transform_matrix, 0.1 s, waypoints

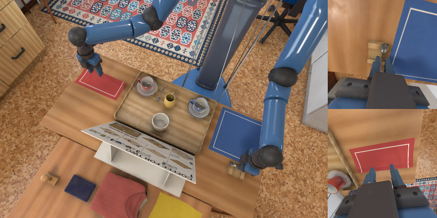R 475 -543 95, 0 7 -100, 1 -100 -7, 43. L 601 265 46, 0 0 -100, -100 0 0, 16. Base. Camera 891 -58 926, -41 -11 -91, -40 91 7
right matrix: 1.000 0.005 -0.003 0.475 0.005 -0.998 0.068 -0.543 -0.003 -0.068 -0.998 0.095; gripper: 0.043
left matrix: -0.003 -1.000 0.000 0.601 -1.000 0.003 0.003 0.265 -0.003 0.000 -1.000 0.046; gripper: 0.016
base: 0.000 0.000 0.000

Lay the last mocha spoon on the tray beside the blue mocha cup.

left matrix: -0.003 -1.000 0.000 0.602 -1.000 0.003 0.003 0.265 -0.003 0.000 -1.000 0.040
base: 0.000 -0.001 0.000
